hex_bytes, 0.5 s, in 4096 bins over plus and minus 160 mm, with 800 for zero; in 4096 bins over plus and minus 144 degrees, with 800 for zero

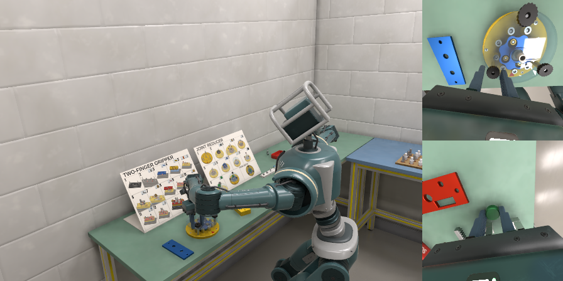R 659 844 2019, 1 100 0, 70 -1 -71, 29. L -108 794 1258, 0 100 0, 87 0 49, 34. Base. Camera 861, -2 31 95, 100 6 0

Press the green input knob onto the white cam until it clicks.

800800800800800800D2E8048048088007FF4EEB14800800800
